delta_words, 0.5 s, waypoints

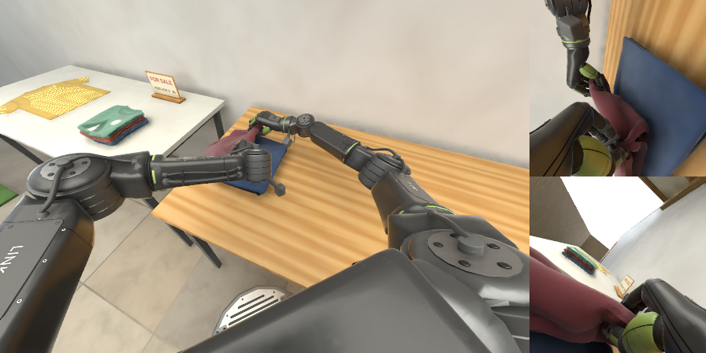R -48 449 612, -58 77 27, -70 -64 31, 1, tips 23 42 123, 20 60 126, 4 56 125, -13 51 122, -28 53 109. L -91 434 413, -64 72 27, -40 0 -92, 0, tips 18 -46 122, 16 -60 126, 4 -53 125, -13 -50 122, -28 -52 109. Base. Head -22 50. Camera 531, 0 77 64, 100 0 0

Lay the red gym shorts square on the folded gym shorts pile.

R right 14 down 8 near 7 close 1t496529485i500479492m501491495r501500500 L right 19 down 13 near 9 tipaway 0t501475486i504521492m500506496r500500500l500500500 B500500500
